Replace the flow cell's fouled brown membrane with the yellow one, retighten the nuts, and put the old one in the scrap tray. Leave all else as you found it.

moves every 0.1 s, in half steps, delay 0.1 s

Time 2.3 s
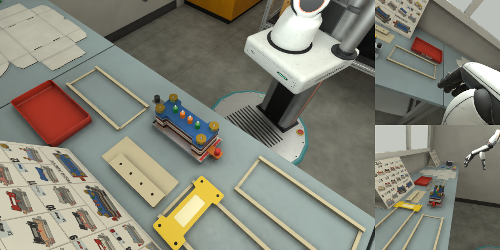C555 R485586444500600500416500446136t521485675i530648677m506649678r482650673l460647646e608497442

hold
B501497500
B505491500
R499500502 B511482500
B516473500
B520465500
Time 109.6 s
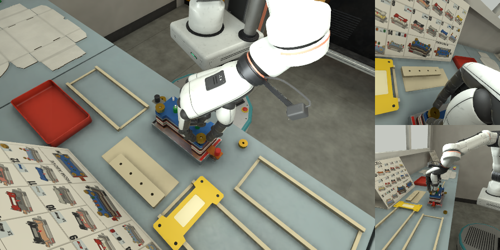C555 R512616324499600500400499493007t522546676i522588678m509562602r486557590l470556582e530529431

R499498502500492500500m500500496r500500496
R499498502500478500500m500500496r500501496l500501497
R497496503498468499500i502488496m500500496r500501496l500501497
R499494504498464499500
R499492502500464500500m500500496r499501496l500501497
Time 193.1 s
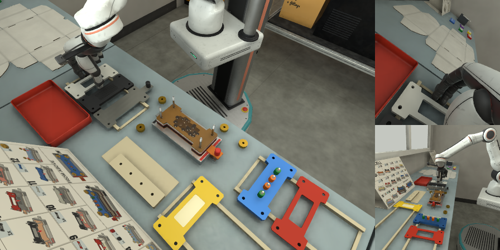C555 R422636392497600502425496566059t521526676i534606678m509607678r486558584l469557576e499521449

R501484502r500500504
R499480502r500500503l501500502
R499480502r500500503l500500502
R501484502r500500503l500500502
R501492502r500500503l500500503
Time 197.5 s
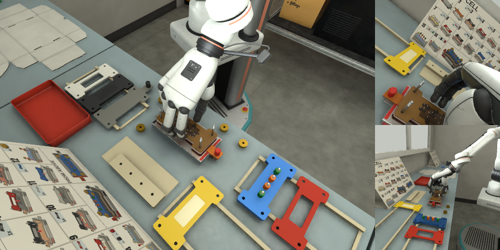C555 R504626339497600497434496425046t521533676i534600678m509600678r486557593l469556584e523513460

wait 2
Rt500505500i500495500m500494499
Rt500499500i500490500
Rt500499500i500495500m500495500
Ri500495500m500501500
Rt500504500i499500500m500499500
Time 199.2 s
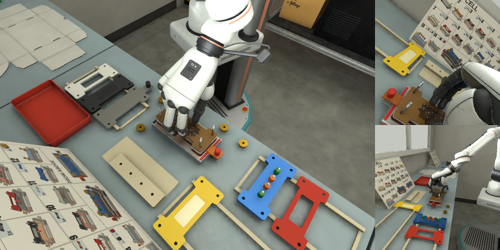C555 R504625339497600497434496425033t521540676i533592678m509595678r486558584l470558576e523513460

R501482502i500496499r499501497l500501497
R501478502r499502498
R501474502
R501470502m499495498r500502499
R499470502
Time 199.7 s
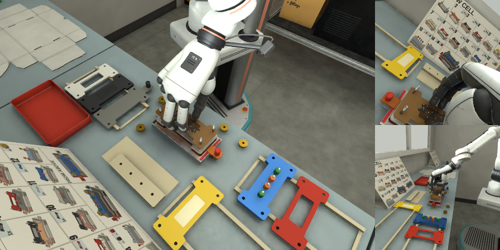C555 R504619339497600497434496425031t522540676i533589677m509596678r486560580l469559573e523513463

R499470502
R499470502
R499472502
R499472502
R502476501
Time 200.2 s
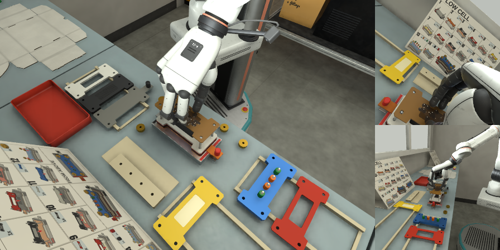C555 R504612339497600497434496425030t522540676i533588677m509596678r486561579l469559572e523512465

R505488497
R505506495
R502518499
R502516501
R499508502
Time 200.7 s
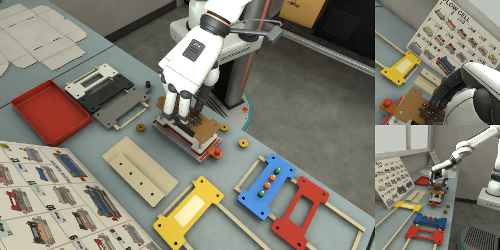C555 R505612338497600497434496425030t522540676i533588677m509596678r486561579l469559572e523512465

hold
hold
hold
Rt500504499i500502501m500496499r499500501l500500501
Rt500496500i500509501m500503500r500499502l502497503
Rt499484501i501517501m501514501r500498507l502496507
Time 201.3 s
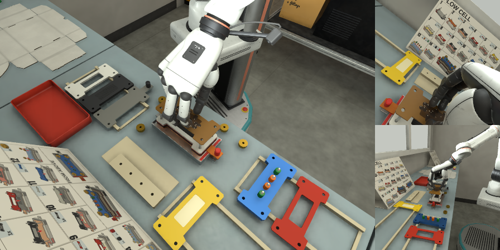C555 R505613338497600497434496425025t522544675i533588677m508592676r486561580l469559573e523512464

Rt499481501i501518500m500515501r500497512l501497510
Ri500512500l500499508
Rm500504500r500499506
Rr500500503l500500502
hold
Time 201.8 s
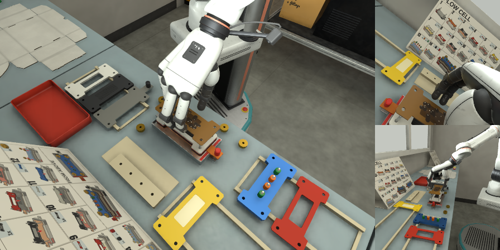C555 R505613338497600497434496425062t521525676i533608678m509608678r486557592l470555583e523512464

hold
hold
R499502504
R494508507
R491512510501500498500
R491512512
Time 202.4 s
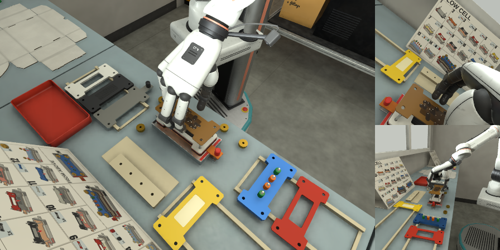C555 R505614339497600497434496425063t521524676i533609678m509609678r486557594l469555585e523512464

R492510508
R496504505
hold
hold
hold
R498498499
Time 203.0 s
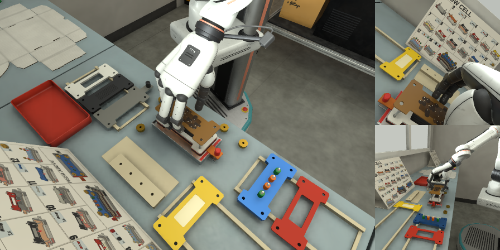C555 R504616340498600498434497425063t521524676i533609678m509609678r486557594l469555585e522512465

R496498499502502499500
R496498499502504499500
R496498499500504500500
R498498499
R500498500
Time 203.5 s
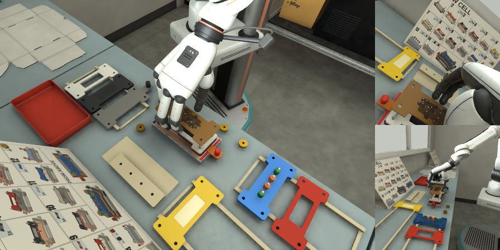C555 R503616339499600499432498427063t521524676i533609678m509609678r486557594l469555585e522512463

hold
hold
Rt500503500i500498500m500498500
Rt500508500i500492500m500492500
Rt500512500i500489500m500489500
Rt500511500i500489500m500488500
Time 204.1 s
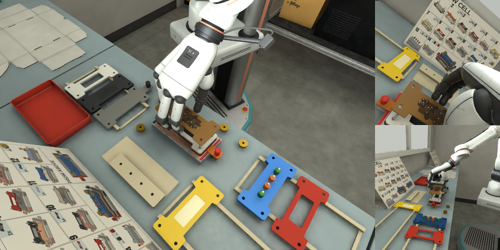C555 R503616339498600499432498426053t521529676i533604678m509604678r486557594l469555585e522512463

Rt501500500i500501500m500500499
Rt501506498i500500499m500499498r500500497l501501498
Rt501513497i499497499m500497498r500500496l501501496
R499498502t501514498i499494499m500494499r500500496
Rt500513498i499492499m500492499r500500496l501501496
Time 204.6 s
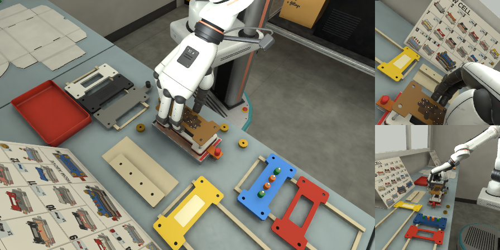C555 R503616339498600499432498426050t522531676i533602678m509602677r486557591l470556582e522512463

Rr500500496l501501497
Rt500514498m499492498r500501496l501501497
R499494502r500501496l500501497
R499490502
R499488502t501514497r500501496l500501497
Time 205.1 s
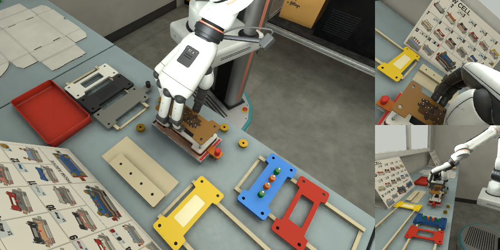C555 R503616339498600498432498426049t521531677i533601678m509601678r486558585l470558577e522512463

R499490502
R499494502r500501497l500501497
Rr499501497
hold
Rr499502499
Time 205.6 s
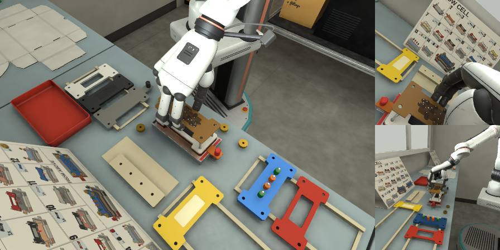C555 R503614339498600498432498426049t521531676i533601678m509601678r486559580l469559573e522512464

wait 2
R497484503
R488472505
R462468510
R432474514
R404484517
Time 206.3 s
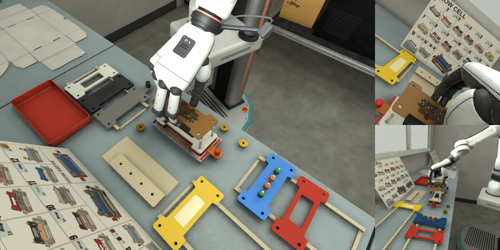C555 R499610340498600499432498426049t521531676i533601678m509601678r485560580l469559573e522512466

R388496521
R380504523
R378510523499498502500
R380516523
R377520524
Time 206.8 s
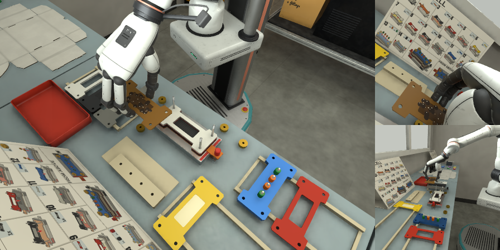C555 R469609345499600499433499426049t521531676i533601678m509601678r485560580l469559573e516512467

R377522524
R379524525499500504500
R375524524
R380522523499498502500
R380522523
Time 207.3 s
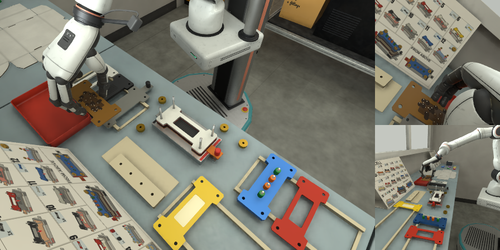C555 R435616351499600499434499425049t521531676i533601678m509601678r485560580l469559573e506515461

R384522524
R394526523
R407528520499500504500
R434532515
R461536508
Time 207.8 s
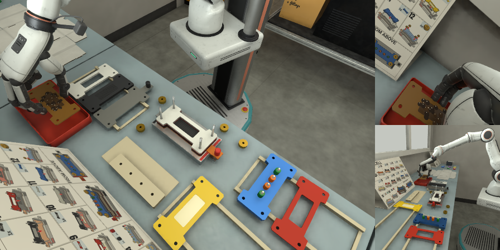C555 R405623357499600500435499424049t521531676i533601678m509601678r485560580l469559573e491522454

R484536504
R498534501
R504528501
R504526501
R501512502
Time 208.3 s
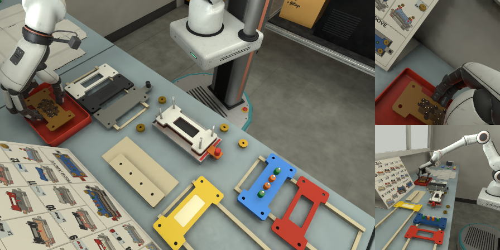C555 R399633358498600499435498424049t521531676i533601678m509601678r485560580l469559573e486525451

R501502502
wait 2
Rt500511498i500495499m500494498r500501499
Rt500504500i500498500m500498500r500500499
Rt500499500i500501500m500501500r500499500
Rt500499500i500502500r500499500
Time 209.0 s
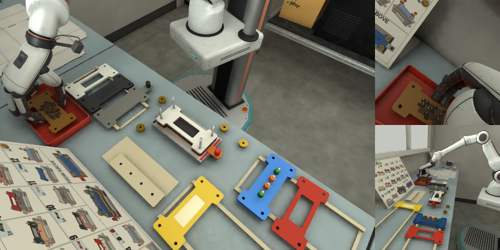C555 R400635358497600499435498424050t521530676i533601678m509601678r486561580l469559573e485526451

Rt500499500i500502500m500502500
Rt500498500i500503500m500503500r500501500
Rm500503500
Rm500503500
hold
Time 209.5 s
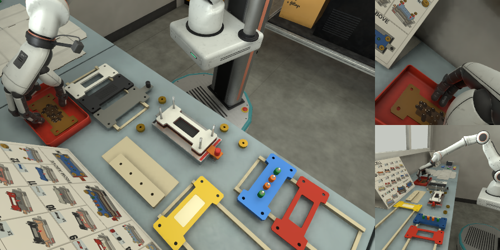C555 R400635358497600499435498424056t521527677i533605678m509604678r486560580l469559573e485526451

Rm500502500
R499494502
R499482502
R501468502
R509456498500496500500r500499502l501498504
R522454489500492500500r500497509l500498504
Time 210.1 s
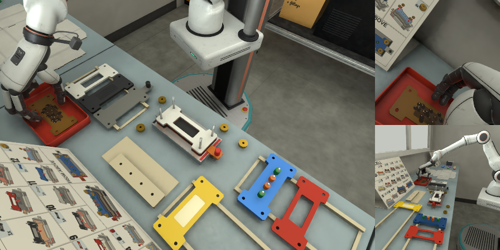C555 R399631358497600499435497424058t521527677i533606678m509606678r486560580l469559573e486525452

R548462468500480500500r500498508l501496505
R576478448500468500500m500499500r500499504l501498506
R594492439501462498500r500500503l501500505
R603498433499458498500r500500503l500501504
R606500432499456498500l500500503
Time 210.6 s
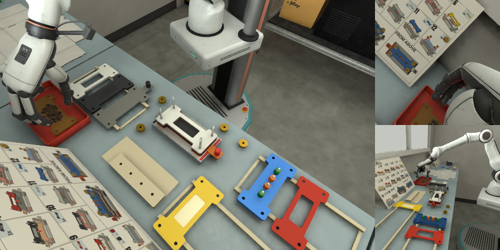C555 R415624347497600499453498412057t521527677i533606678m509606678r486558588l470555581e491523451

R608502430499454498500r500500503
R606502432499456498500r500500503l501500502
R606502430497456497500
R606502432497456495500
R606504432499456496500
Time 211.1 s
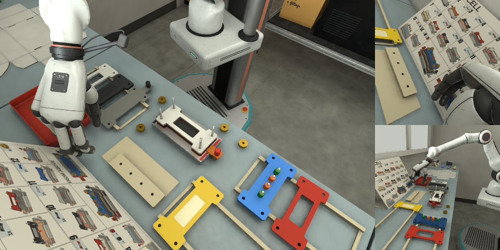C555 R444624327498600498494498400057t521527677i533606678m509606678r486558593l470556584e495526443

R606504432499456498500
R608502432497458497500
R608502430497458495500
R606502430499456496500
R608504430499456498500
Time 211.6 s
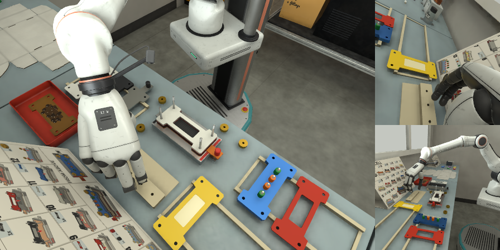C555 R473625307500600498535498406057t521527677i533606678m509606678r486558594l470556585e497535429

R608504432499458498500
R588506443499464498500
R574506450499470498500
R556508461499476498500
R540512476499484498500
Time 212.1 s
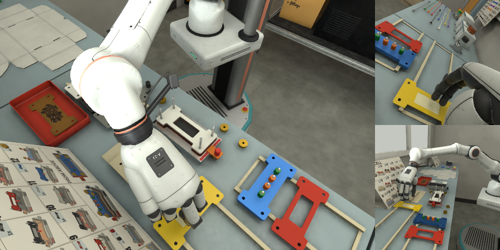C555 R499627290500600499567499426057t521527677i533606678m509606678r486558594l470556585e501556411

R522512489499492498500
R507504498
R502500501
R499498502
hold
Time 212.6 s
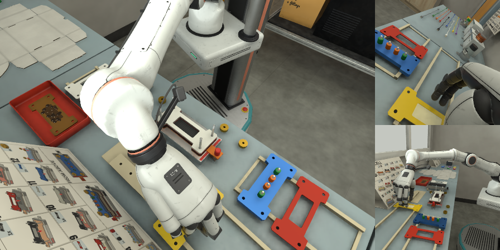C555 R505629286501600499573498432057t521527677i533606678m509606678r486558594l470556585e502567406

R499502502
R501514502
R504522501
R507524498
R510516494
